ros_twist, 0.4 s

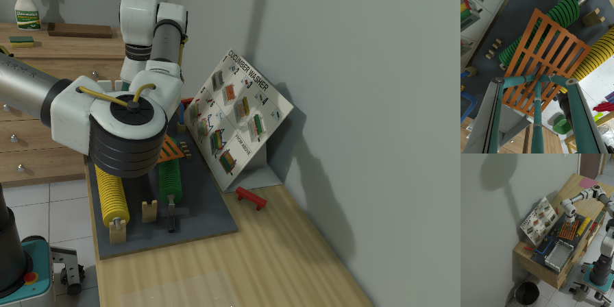R 420 -105 135, 2 0 -100, -98 -18 -2, 1, tips 0 -10 199, 4 4 198, -4 4 198. Base. Camera 245 -869 635, 42 71 -57, 90 -41 16

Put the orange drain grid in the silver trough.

twist: {linear: {x: -0.077, y: 0.160, z: 0.001}, angular: {x: -0.02, y: 0.00, z: -0.38}}
gripper: {position: 0.012}
thumb: {thumb_x: 0.000, thumb_y: 0.000, thumb_z: 0.000}
index: {index_x: 0.000, index_y: 0.000, index_z: 0.000}
middle: {middle_x: 0.000, middle_y: 0.000, middle_z: 0.000}
cmd_vel: {linear: {x: 0.000, y: 0.000}, angular: {z: 0.000}}
